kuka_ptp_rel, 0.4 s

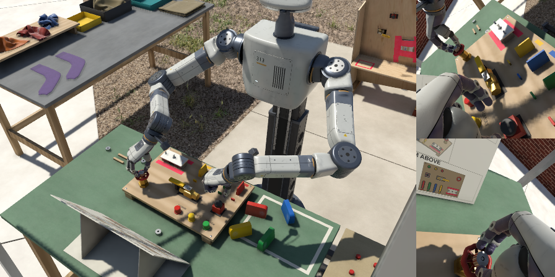R joints 46 44 -52 99 26 -86 72, 606 -291 961, 0 0 -100, 86 -52 0, 20, tips 10 30 123, 25 65 125, 6 65 125, -10 43 56, -22 41 51. L joints 64 29 -69 85 92 -67 -43, 551 31 991, 0 -1 -100, 0 100 -1, 41, tips 15 -19 124, 24 -75 126, 7 -74 125, -10 -40 66, -22 -39 60. Torso joints 789. Base. Camera 1295 532 2013, -61 -44 -65, -57 82 -3

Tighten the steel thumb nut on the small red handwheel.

R: PTP_REL {A1 2.98, A2 8.88, A3 -3.62, A4 -4.18, A5 27.39, A6 25.93, A7 -45.36}
R: GRIP(23.2)
R: SET_thumb({thumb_x 4.4, thumb_y -2.8, thumb_z 1.2})
R: SET_index({index_x -0.5, index_y 1.1, index_z 0.2})
R: SET_middle({middle_x -0.6, middle_y 1.6, middle_z 0.4})
R: SET_ring({ring_x 0.3, ring_y -2.9, ring_z 8.1})
R: SET_little({little_x 0.5, little_y -2.3, little_z 6.9})
L: PTP_REL {A1 -0.02, A2 0.10, A3 0.11, A4 -0.17, A5 0.21, A6 -0.07, A7 -0.29}
L: GRIP(40.8)
